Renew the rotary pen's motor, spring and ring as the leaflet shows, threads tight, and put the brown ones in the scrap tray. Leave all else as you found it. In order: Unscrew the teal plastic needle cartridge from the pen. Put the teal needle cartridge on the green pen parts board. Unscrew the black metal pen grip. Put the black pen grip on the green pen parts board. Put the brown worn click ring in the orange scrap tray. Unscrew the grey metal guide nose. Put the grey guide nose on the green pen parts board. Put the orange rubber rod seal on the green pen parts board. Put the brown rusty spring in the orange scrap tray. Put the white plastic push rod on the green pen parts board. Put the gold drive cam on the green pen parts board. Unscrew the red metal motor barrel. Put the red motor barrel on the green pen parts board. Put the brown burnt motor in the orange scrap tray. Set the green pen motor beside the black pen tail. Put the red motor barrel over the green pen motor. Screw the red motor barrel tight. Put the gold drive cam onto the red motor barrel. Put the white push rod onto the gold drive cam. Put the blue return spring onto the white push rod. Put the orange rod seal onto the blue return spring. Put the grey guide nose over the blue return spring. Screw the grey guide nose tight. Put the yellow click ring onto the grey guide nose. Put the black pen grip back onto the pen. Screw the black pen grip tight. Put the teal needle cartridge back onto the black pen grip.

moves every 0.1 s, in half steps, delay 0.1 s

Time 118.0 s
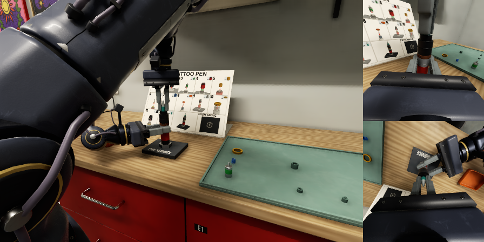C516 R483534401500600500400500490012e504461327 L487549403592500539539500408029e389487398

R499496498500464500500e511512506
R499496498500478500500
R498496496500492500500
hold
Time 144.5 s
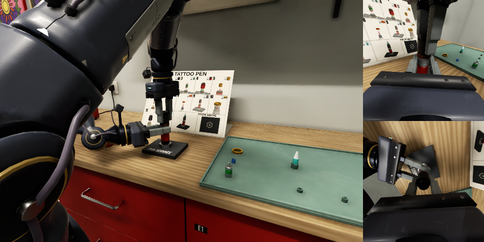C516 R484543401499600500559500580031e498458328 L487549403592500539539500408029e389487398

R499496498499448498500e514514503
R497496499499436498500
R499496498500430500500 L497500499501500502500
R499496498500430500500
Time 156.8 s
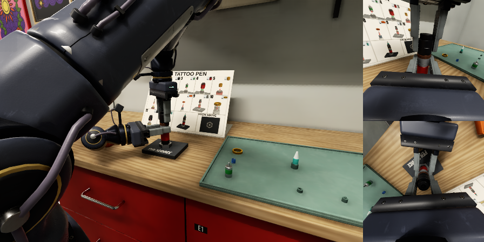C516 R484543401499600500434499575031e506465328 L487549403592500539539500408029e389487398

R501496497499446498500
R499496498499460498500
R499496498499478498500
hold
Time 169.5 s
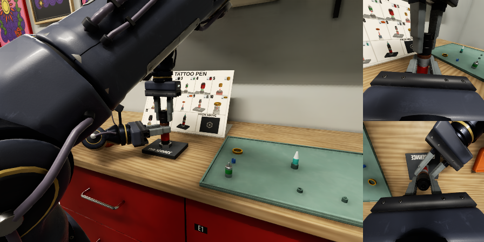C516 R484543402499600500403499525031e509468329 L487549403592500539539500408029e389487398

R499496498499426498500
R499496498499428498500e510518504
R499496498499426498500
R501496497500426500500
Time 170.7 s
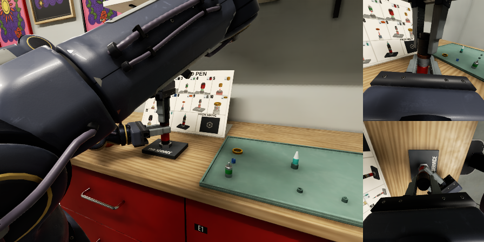C516 R483543401500600500474500403031e515476330 L487549403592500539539500408029e389487398

hold
R501496497502500499500
hold
hold
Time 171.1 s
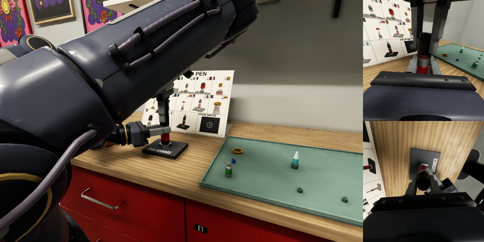C516 R483543401499600500481500402031e515476330 L487550403592500539539500408029e389487398

R500494500
hold
R500494500499498498500e502506506
R500496500501486497500
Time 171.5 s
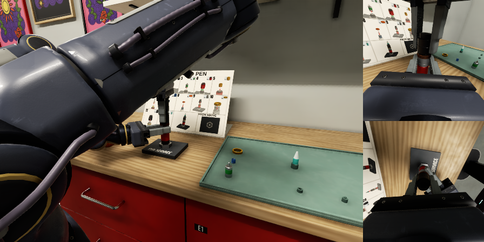C516 R483543401499600500481500402031e515477330 L487549403592501539539500408029e389487398

R500496500501470497500
R499496498502450499500
R502496499502434499500
R501496497502426499500e506518504
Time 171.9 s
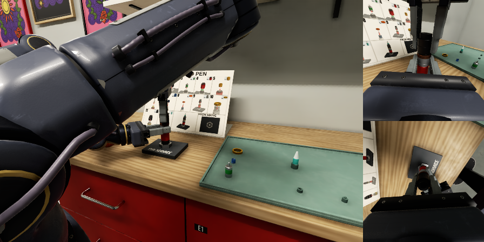C516 R483543401499600500509500400031e516478330 L487549403592501539539500408029e389487398

R499496498501428497500
R499496498501426497500
R499494498501426497500
R499494498500426500500e506516504
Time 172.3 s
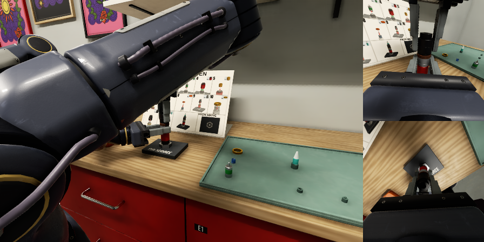C516 R483543401500600500559500419031e517481331 L487549403592500539539500408029e389487398

R499496498500424500500
R499496498502426499500
R499496498502426499500e504514505
R499496498499426498500
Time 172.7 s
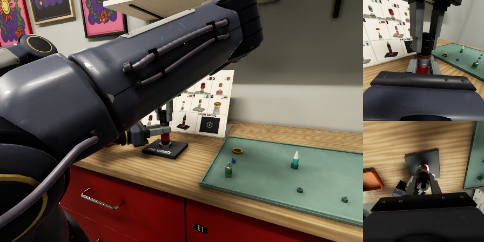C516 R483543401499600500593501462031e519484331 L487549403592500539539500408029e389487398

R501496497499428498500
R501496497502442499500
R501496497500458500500e502512504
R499496498499476498500
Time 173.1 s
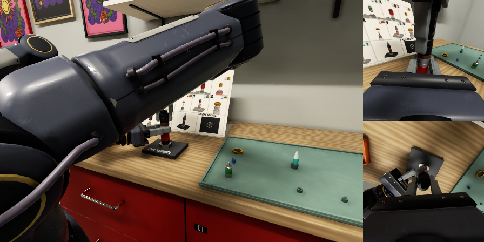C516 R484543401499600500600501508031e519487331 L487549403592501539539501408029e389487398

hold
R499494498
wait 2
R499496498499502498515
R499496498499502498511
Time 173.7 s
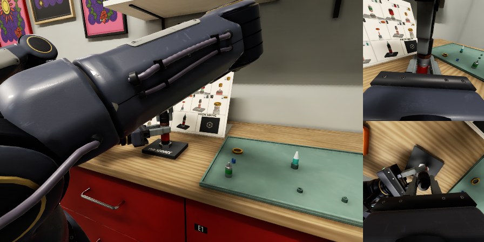C516 R484543401499600500599501515031e519487332 L487549403592501539539500408029e389487398

hold
hold
hold
R497498499500500500500
R499500498500508500500
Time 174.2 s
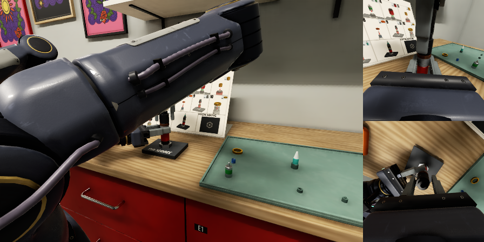C516 R484542401500600500599500515042e519487332 L487550403592501539539500408029e389487398

R499502498502524499500
R499502498502538499500
R497500499500548500500
R497500497500564500500e497496503
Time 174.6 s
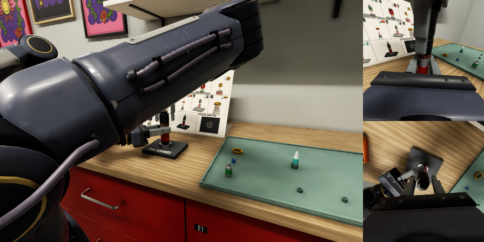C516 R484543401500600500600500495042e519485331 L487550403592501539539500408029e389487398

R497500499500586500500
R499498498500602500500
R497496499500606500500e493484499
R497498499500608500500
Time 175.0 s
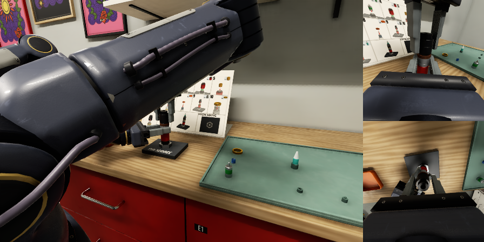C516 R484543401500600500576500435042e518482331 L487550403592501539539500408029e389487398

R497500499500608500500
R499498498500608500500e491484499
R497498499500608500500
R499498498500610500500e489486500
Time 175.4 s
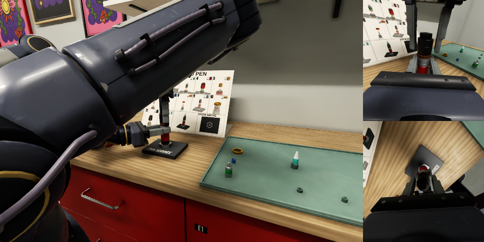C516 R484543401500600500506500400042e516478330 L487550403592501539539500408029e389487398

R497496497500608500500
R497498497500608500500
R499498498499608498500e487482501
R499500498500608500500
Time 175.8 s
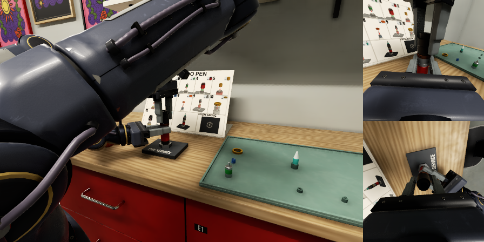C516 R484543401500600500432500426042e513473329 L487550403592501539539500408029e389487398

R499498498500608500500
R499498498500608500500e485484500
R497498499500608500500
R499500498500608500500
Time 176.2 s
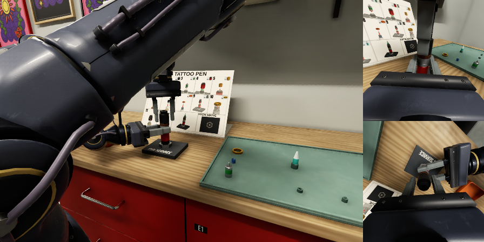C516 R484543401500600500400500497042e510469329 L487550403592501539539500408029e389487398

R497498499500610500500e486484502
R499498498500608500500
R499498498500608500500
R497498499500606500500
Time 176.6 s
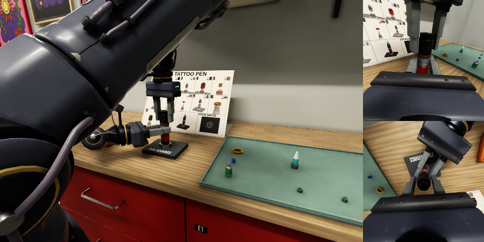C516 R484543401500600500429500570042e506465329 L487550403592501539539500408029e389487398

R497498499500608500500e484486503
R499498498500610500500
R499500498500608500500
R497498497500606500500e479486502
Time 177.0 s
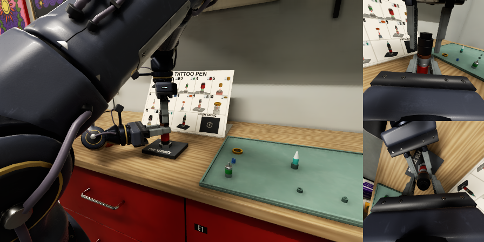C516 R484543401499600500501500600042e502461329 L487550403592501539539500408029e389487398

R497498497500608500500
R497498499500598500500
R499498498499576498500
R499498498501546497500e494498502
